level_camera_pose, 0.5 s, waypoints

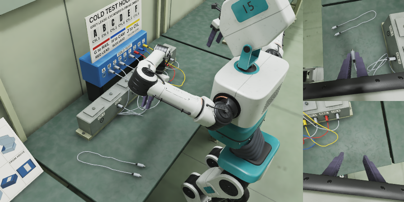R 369 843 1411, -15 97 20, 81 0 59, 64. L -12 912 955, -26 89 -38, -83 0 55, 14. Base. Camera 1103, 1 68 73, 100 -1 0
R592711603485597520581500559064 L497728489474589462417500555014 B500500500

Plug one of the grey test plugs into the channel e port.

R592711603485597520581500559065 L495720513457589483462499592000
